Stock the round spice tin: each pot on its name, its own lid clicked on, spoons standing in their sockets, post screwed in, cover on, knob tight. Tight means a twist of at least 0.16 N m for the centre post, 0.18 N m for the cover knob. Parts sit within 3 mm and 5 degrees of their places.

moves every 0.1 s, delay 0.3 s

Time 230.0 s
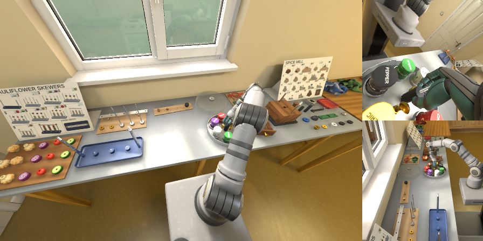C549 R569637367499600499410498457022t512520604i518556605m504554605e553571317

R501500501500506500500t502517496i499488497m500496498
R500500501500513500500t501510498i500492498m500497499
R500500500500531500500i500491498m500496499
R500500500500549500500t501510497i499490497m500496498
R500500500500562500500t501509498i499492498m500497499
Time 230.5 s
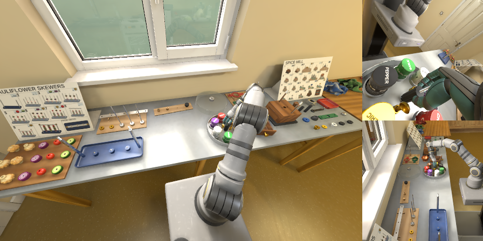C549 R569637367499600499408498460018t512523604i518555605m504554605e553571316

R500499501500568500500
R500499501500570500500t502511497i499491497m500497499
R501500501500570500500t502513497i499490497
R501500501501570500500t502515496m500496499
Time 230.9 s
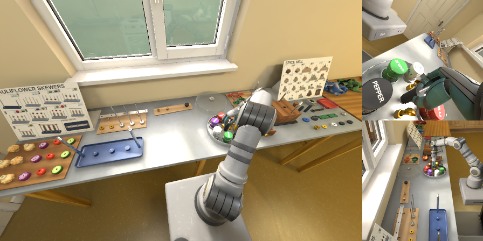C548 R569638368499600500401499515018t512523604i518554605m503553605e552561308

R501500500501569500500m500497499
R500500500501567500500
R501500500500564500500
R501500500500555500500
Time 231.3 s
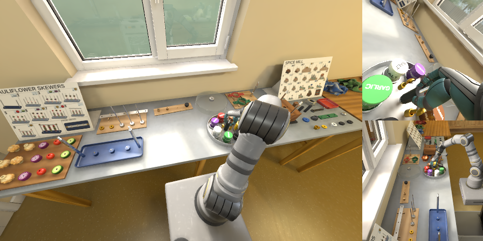C548 R570638369499600501445499583018t512522604i518553605m503552605e543551294

R500500500500542499500
R500500501500532499500
R500500501500527499500i499488496
R500500501500526499500
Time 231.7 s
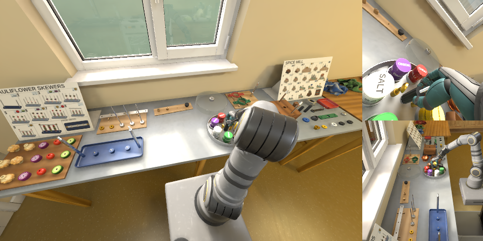C548 R570638368499600501519499598018t512523604i518554605m503553605e536547285

R500501501500527500500e483501505
R500501501500530500500
R501500501500534499500
R501500501500537498500
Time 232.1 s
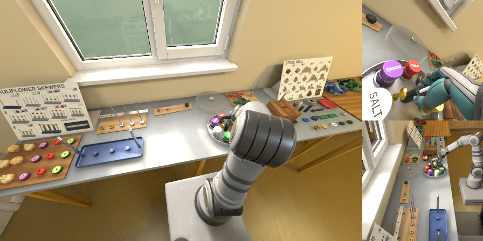C548 R570638368500600501545499589018t512523604i518554605m503553605e533547284

R501499501500544498500
R501499501499554498500
R501499501499563498500
R501499501499568499500
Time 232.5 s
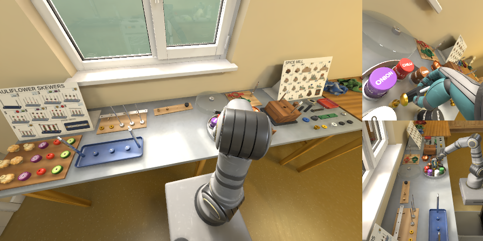C549 R571637364499600502576499565018t511523604i518554605m503553605e524548286

R500500501500569499500
R500500501500570500500
R500500501499570500500
R500500501499570500500
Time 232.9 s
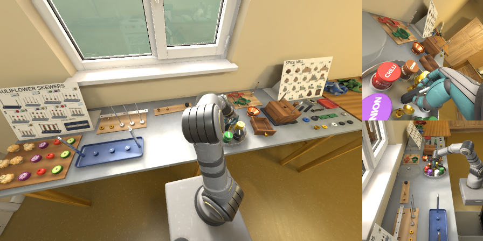C549 R569638364501600501600499499018t512522604i518553605m503553605e508560300

R499500500499557500500
R499500500499535501500
hold
R500500501499505501500
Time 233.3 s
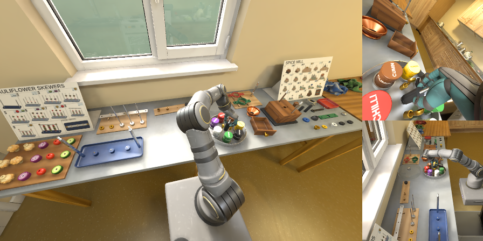C549 R569638364502600500567499426018t510522604i517553605m503553605e511575317

hold
Rt504512497i500491497m501498499
Rt504511497i500492497
Rt503509498i500493498m500498499
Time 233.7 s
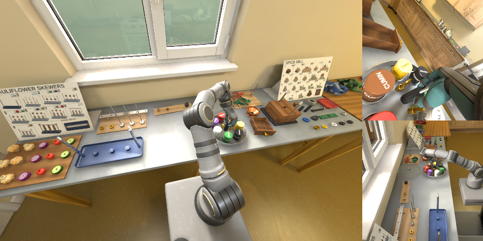C549 R568638364501600499550498414018t511523604i518553605m503553605e513577320

Rt501503500i499497500m500499500
R500500500500498500500t499499500i499500500m499500500
R500499500500491500500t500498500i499501500m500501500
R500498500500482500500t500498500i500501500m500502500
R500495501500464500500t500498500i500502500m500503500
R501493500500447500500t500497500i500503500m500503500
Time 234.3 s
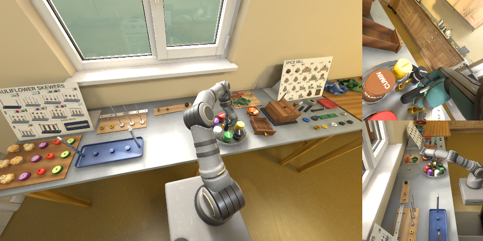C549 R568638364501600499553498415021t511521604i518555606m503554605e513577319

R500494500500434500500t500498500
R500496500500429500500m500503500
R500499500500427500500t501500500
R499501500500427500500i500501500
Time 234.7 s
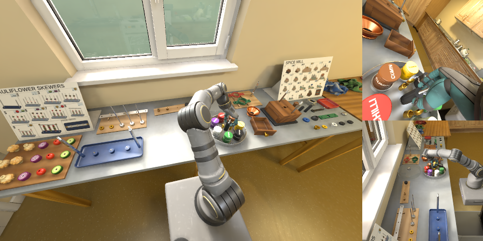C549 R569636364502600500588499453027t511519604i518558606m503558605e507567308

R499502500500427500500
R498502500500430500500t501500500
R499501500501442500500
R499500500501456500500
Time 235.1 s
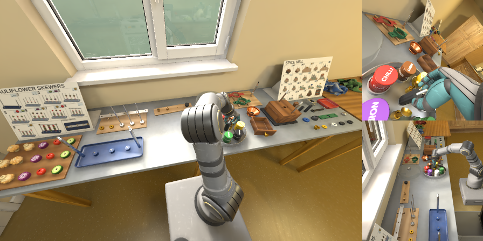C549 R569636364501600501593499536028t512519604i518559606m503560605e515552290

R500499500501467500500
R501498500501471500500
R501498500501472500500
R501498500500472500500
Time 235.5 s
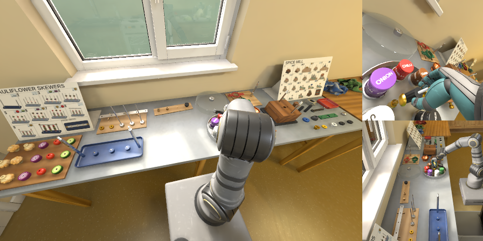C549 R571636364500600501558499581028t512519604i518560606m503560605e532546281

R501499501500471500500
R500499502501469500500
R500499502501468500500
R500498502501465500500e511503512
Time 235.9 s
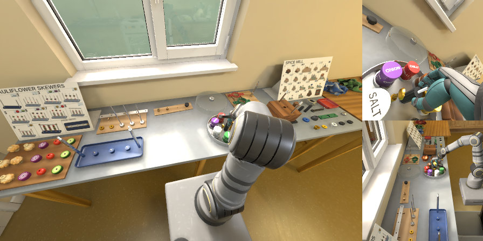C549 R571635364500600500529500596028t512519604i518560606m503560605e536546280

R500499502501454500500
R501500501501442500500
R500502501501433501500
R500504500500429501500
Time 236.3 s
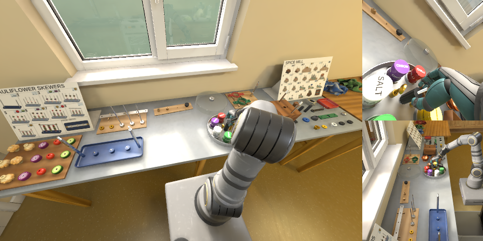C549 R571635364500600501488499599028t512519604i518560606m503560605e540547284

R501506499500427501500
R501506499499433501500
R501505499499454501500
R500502499499476500500
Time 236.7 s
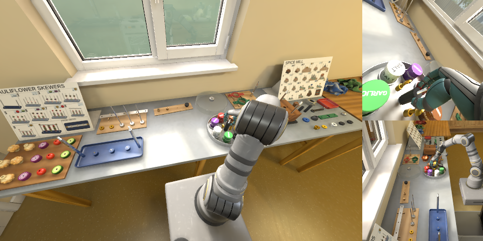C548 R569637369499600501420498560028t513519604i518560606m503560605e547556302

hold
R500500500
hold
Ri500498500m500499500
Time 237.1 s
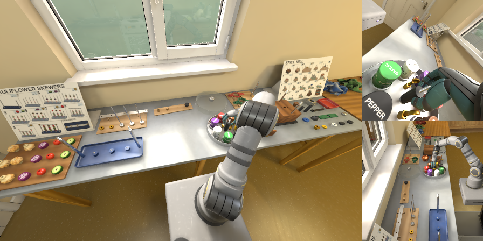C549 R569637367498600500403498523028t513519604i518560606m503560605e550562308

Rt500505500i500494500m500495500
hold
Ri500494500m500495500
Rt500499500i500499500m500495500
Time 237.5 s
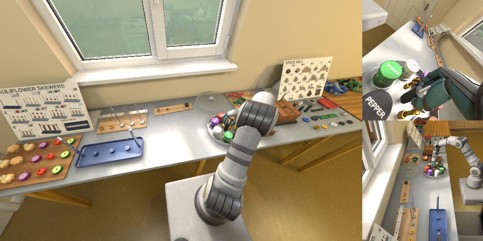C549 R569637367498600500403498523026t513519604i518558606m503559605e550562309

Ri500499499m500495500
Rm500494500
R500500500500504500500t501506499i500493498m501498499
R500500500500510500500t501515496i500488497m501496497
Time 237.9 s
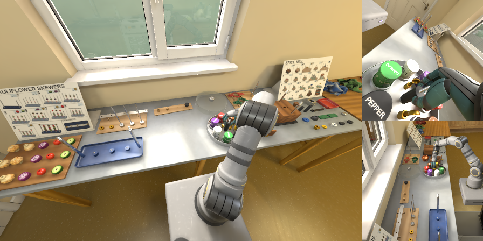C548 R570638368498600500403498523021t512521604i518556606m503553606e551562310

R501500500500524500500t502520495i499485496m501495497
R500499500500541500500t502521493i499485495m500493496
R500499500500554500500t503520494m500493497
R500499500501560500500t503521493i499484494
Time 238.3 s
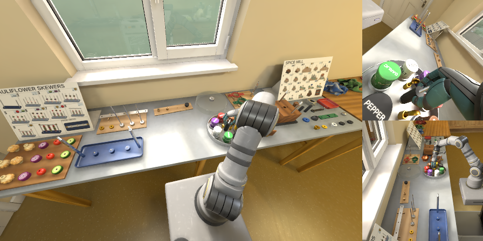C549 R569638367498600500406498534018t512522604i518554605m504552605e549560307

R500499500501562500500t503523492i499483494
R500499500500563500500
R500500500500559500500t504524491
R500500500500553500500
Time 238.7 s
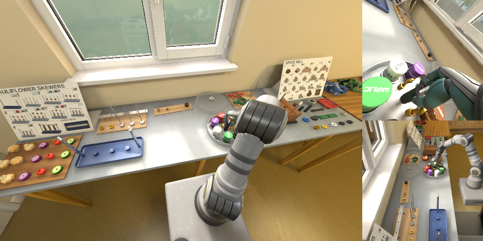C548 R570638369499600501447498585017t512522604i519553605m503551605e543552296

R500500499500548499500
R500500500500541499500
R500500501501535499500t506522492i497482493e484498495
R500500501501530500500
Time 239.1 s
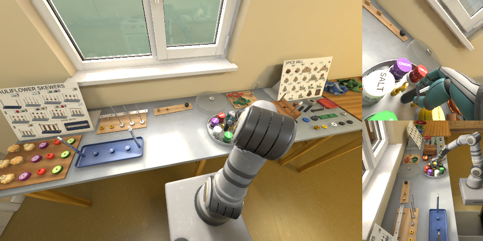C548 R570638368499600501517499599016t511524604i520554606m503552605e537548286

R499500501500528500500
R500501501499531500500
R500501501499539499500
R500499501499544498500
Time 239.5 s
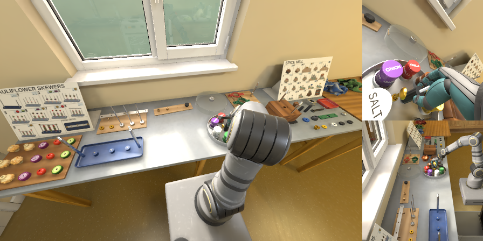C548 R570638368499600502547499588016t512524604i518554606m503552605e531547285

R499499502500535497500
R500499502500520498500
hold
hold
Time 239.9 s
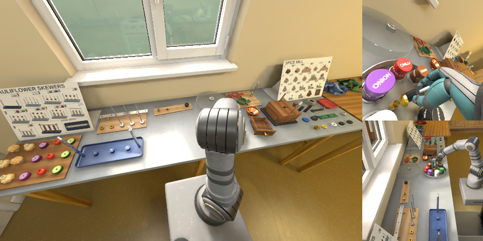C548 R570638368500600502581499559017t512523604i518554606m503551605e514552293

hold
R500500501499514499500
R500500501499529499500e472521520
R500500501499540499500
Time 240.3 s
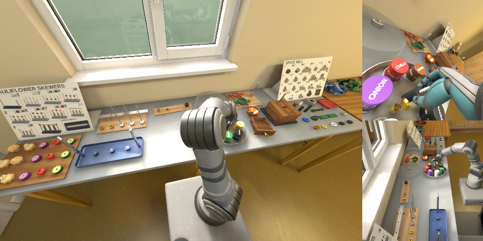C549 R571637364501600502584498554017t512523604i518554606m503552605e513552290

R500500501500541500500
R500500501500530500500t508523492m501494498
hold
Rt512523492
